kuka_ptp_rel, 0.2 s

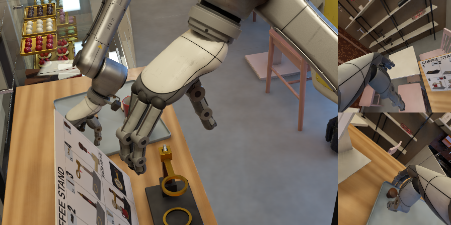R joints 76 84 -113 92 -133 27 -97, 573 -533 39, 0 0 -100, 94 -35 0, 52, tips 13 17 134, 25 85 135, 7 85 135, -11 43 71. L joints 88 44 -43 106 66 -109 69, 663 93 506, 0 0 -100, -100 0 0, 104, tips 9 10 133, 25 -112 135, 7 -113 135, -11 -113 131. Torso joints 833. Base. Camera 921 519 899, -42 -69 -58, -83 56 -7

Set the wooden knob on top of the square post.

R: GRIP(39.8)
R: SET_thumb({thumb_x 1.2, thumb_y 8.2, thumb_z 0.0})
R: SET_index({index_x 0.0, index_y -7.1, index_z 0.0})
R: SET_middle({middle_x 0.0, middle_y -7.0, middle_z 0.0})
